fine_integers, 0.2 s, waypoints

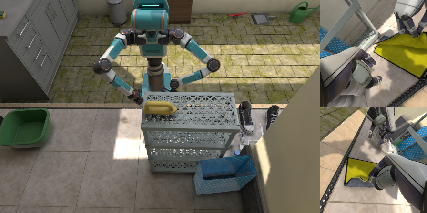R 477 -36 97, 1 1 -100, 31 95 1, 0, tips 15 43 119, 20 57 122, 4 57 121, -13 52 119, -27 54 107. L 468 140 116, 0 0 -100, -99 14 0, 40, tips 15 -20 122, 21 -75 123, 4 -75 123, -12 -76 120, -27 -77 107. Camera 1451 116 1580, -57 -3 -82, -2 100 -3
47681,-3572,9727,4909,30970,158,0,1506,4298,11917,2025,5685,12154,389,5673,12134,-1258,5242,11924,-2735,5426,10705,46764,13966,11591,20551,-23724,-24,3988,1528,-2018,12224,2110,-7484,12304,417,-7528,12302,-1238,-7605,11973,-2741,-7699,10730

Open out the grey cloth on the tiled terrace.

48787,-6363,9898,7314,30409,563,0,1708,5351,11478,2032,4731,11871,413,5490,12042,-1257,5228,11920,-2743,5461,10729,45097,10181,9315,21114,-23229,-26,4001,1525,-2020,12228,2108,-7557,12302,417,-7593,12299,-1242,-7605,11971,-2741,-7718,10740
